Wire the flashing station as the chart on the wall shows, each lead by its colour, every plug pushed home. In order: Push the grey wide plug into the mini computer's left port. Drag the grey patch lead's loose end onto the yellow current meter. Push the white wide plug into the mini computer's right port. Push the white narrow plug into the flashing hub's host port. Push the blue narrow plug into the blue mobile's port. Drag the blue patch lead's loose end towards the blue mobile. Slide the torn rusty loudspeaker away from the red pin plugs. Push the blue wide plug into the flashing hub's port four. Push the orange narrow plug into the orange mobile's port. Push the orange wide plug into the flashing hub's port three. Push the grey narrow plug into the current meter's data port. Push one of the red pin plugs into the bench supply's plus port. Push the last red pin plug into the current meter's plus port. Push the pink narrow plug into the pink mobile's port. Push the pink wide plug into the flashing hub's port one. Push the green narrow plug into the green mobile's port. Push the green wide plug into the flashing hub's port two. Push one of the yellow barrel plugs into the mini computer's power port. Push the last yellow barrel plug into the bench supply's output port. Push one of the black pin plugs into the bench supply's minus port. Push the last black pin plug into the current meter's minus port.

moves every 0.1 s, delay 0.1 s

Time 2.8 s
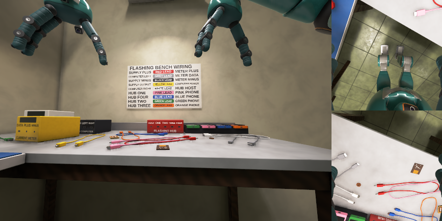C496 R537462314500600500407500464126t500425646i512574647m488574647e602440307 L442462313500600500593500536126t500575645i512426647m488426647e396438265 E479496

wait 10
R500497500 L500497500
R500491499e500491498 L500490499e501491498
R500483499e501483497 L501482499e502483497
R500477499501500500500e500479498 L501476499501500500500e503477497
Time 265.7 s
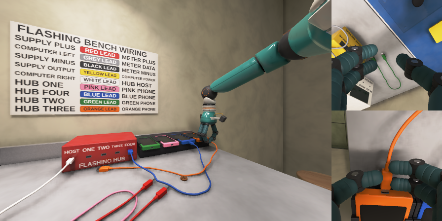C498 R552536381498600498416498446007t500487629i512510630m488511631e595451326 L381486193480598507468500405024t500521646i512480647m488480647e419444121 E455500

R498500504t500508496i500494497m500493497
R498499504
R498499504
R497499505
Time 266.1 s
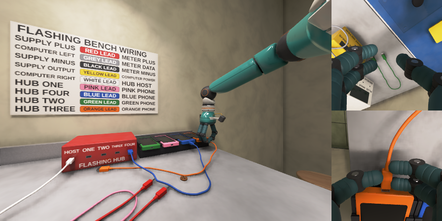C498 R552536382498600498416498446006t500487629i512510630m488511631e594451327 L381486193480598507468500405024t500521646i512480647m488480647e419444121 E455500

R497499506
R497499506
R497500506
R497500505
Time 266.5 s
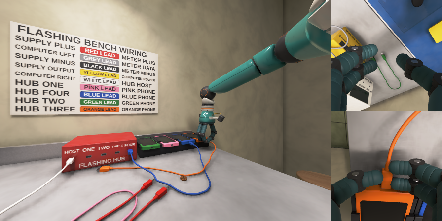C498 R551536383499600498416498446006t500487629i512510630m488511631e593452328 L381486193480598507468500405024t500521646i512480647m488480647e419444121 E455500

hold
hold
R498500504
R497500505
hold
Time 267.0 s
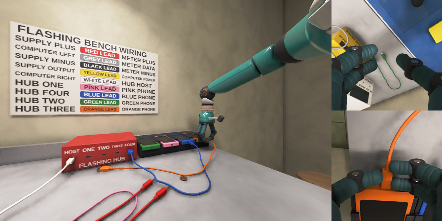C498 R551536383499600498416498446006t500487629i512510630m488511631e593453328 L381486193480598507468500405024t500521646i512480647m488480647e419444121 E455500

hold
R498500503
R499500502
R500500500
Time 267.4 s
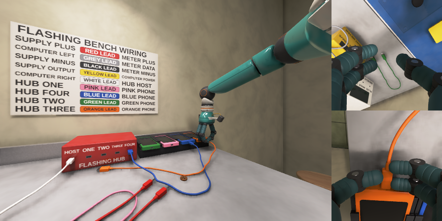C498 R551536383499600498416498446006t500487629i512511630m488511631e593452328 L381486193480598507468500405024t500521646i512480647m488480647e419444121 E455500

R500500499
R500500499
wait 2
Rt500507496i500495498m500494497
Rt500501498i500500499m500499498
R500500500t500495500i500506500m500506499
Rt500493501i500508500m500508500
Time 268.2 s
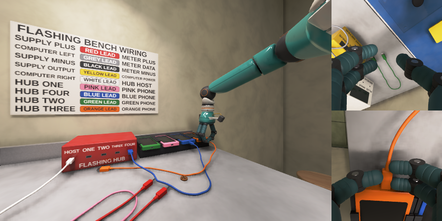C498 R551536383498600498416498446008t500487629i512511630m488512631e594452327 L381486193480598507468500405024t500521646i512480647m488480647e419444121 E455500

Rt500493501i500509500m500508500
Rt500496500i500505500m500504500
hold
hold
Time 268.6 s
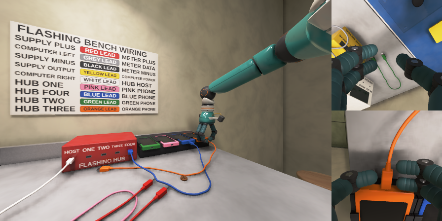C498 R551536383498600498416498446022t500480630i512519630m488519630e594452327 L381486193480598507468500405024t500521646i512480647m488480647e419444121 E455500

hold
R501500501
hold
hold
hold
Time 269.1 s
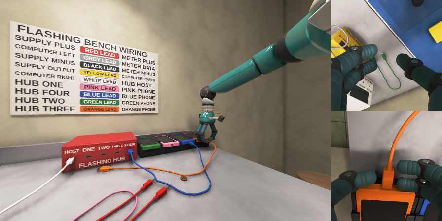C498 R551536383498600498416498446023t500479629i512519630m488519630e594452327 L381486193480598507468500405024t500521646i512480647m488480647e419444121 E455500

R499498500
R499494499
R500489497
R499485495
R495481488501498500500
